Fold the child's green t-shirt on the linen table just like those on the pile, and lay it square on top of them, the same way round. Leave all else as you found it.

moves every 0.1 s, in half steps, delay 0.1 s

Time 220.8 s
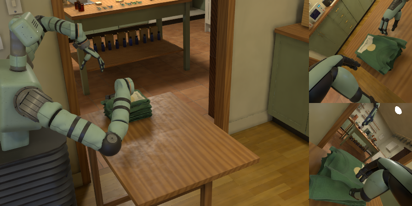C527 R452691637498596529495471596026t512520604i518559606m504559605e445684536 L411663676478597488405475480081t513511603i518411604m503410605e340615725

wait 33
R500488493497504501500t500499500i500501500m500501500
R500480488495510501500t500493500i500507500m500507500
R499476486493512500500t500487500i500512500m500512500e508482498
R500474484492514502500t500483500i500516500m500516500
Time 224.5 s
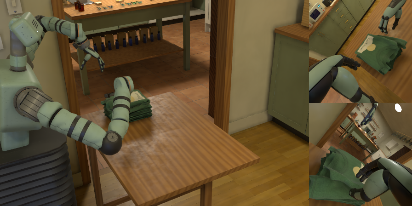C527 R453689635499596526500474596033t512517604i518563606m504562605e446681535 L411663676478597488405475480081t513511603i518411604m503410605e340615725

R501472482492516502500t500482500i500517500m500518500
R500472481490516501500t500482499i500515500m500518500
R500470481487516502500t501486499i500511499m500514500
R500470481489518503500i500508498
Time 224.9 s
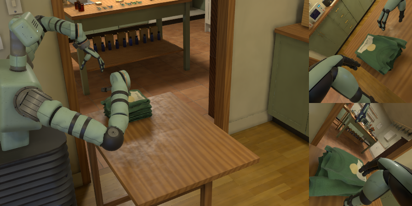C527 R453684632501598520510480597071t512498605i518581606m504581606e448675533 L411663676478597488405475480081t513511603i518411604m503410605e340615725

R499470478489520503500
R499470478487520502500t500499500
R497472477486520503500
R497474477488520504500
